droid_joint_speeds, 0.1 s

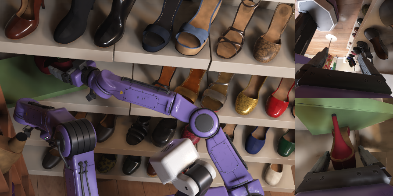R joints 115 -13 72 51 60 28 -127, 671 251 405, 75 61 -26, -63 78 1, 88. L joints 141 -3 -25 96 82 -104 -117, 472 248 209, -19 -65 -74, 96 -28 0, 94. Torso joints 516. Camera -265 263 1479, 56 -21 -80, -21 -97 10

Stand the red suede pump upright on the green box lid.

[0.29, 0.54, 0.00, 1.04, -0.71, 0.27, 0.76, 0.06, -0.01, 0.00, 0.00, -0.01, 0.00, 0.00, 0.00, 0.00, 0.000]
